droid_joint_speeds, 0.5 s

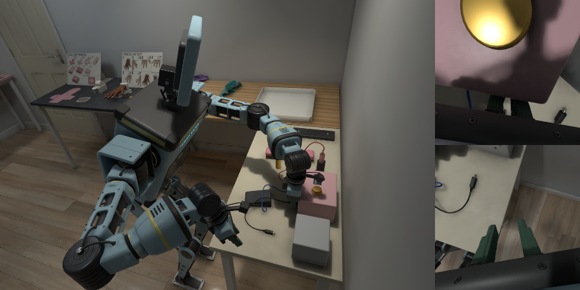R joints 110 76 -73 129 -94 78 -157, 450 -307 939, 31 19 -93, 50 -87 -1, 32. L joints 116 -3 -93 53 89 -86 57, 592 -34 842, -1 1 -100, 1 -100 -1, 11. Torso joints 368. Base. Camera 643 -763 1649, -35 74 -58, 93 35 -11

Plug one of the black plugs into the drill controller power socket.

[0.00, 0.00, 0.00, 0.00, 0.00, 0.00, 0.00, 0.71, 0.00, -0.03, 0.00, -0.08, 0.00, 0.00, -0.05, 1.00, 0.000, 0.000, 0.000, 0.000]
